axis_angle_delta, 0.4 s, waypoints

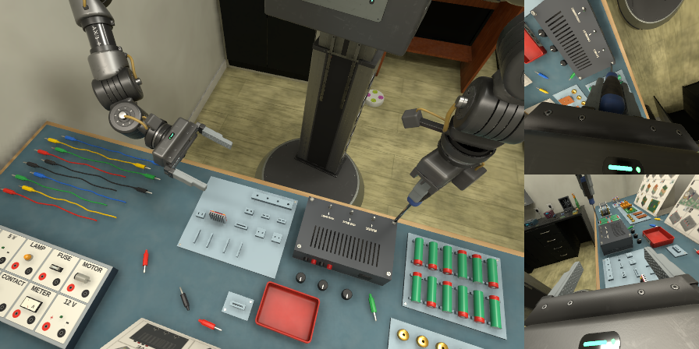R 513 -85 164, -11 96 -26, 99 11 0, 110. L 398 317 225, 0 0 -100, -90 45 0, 29. Base. Camera 777 200 719, -45 -28 -85, -50 86 -2

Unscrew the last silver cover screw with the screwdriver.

right position: 0.0 0.0 0.0
left position: -0.1 -0.1 -0.7; rotation: -0.01 0.02 -1.00 0.5; gripper: 0.0
base: 0.0 0.0 0.0
